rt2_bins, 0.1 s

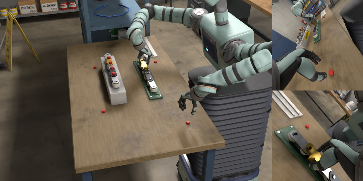R 438 -167 63, 26 -2 -96, -96 -7 -26, 20, tips 13 17 105, 13 61 106, 5 38 54. L 344 332 74, 0 0 -100, -51 86 0, 37, tips 13 -15 104, 20 -64 105, 5 -63 105. Base. Camera 771 1465 936, -15 -83 -53, -98 20 -4

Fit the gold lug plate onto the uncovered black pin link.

0 129 129 127 129 133 128 238 128 128 128 128 128 128 128 128 128 128 128 128 128 128 128 139 128 128 128 128 128 128 128 128 128 128 128 128
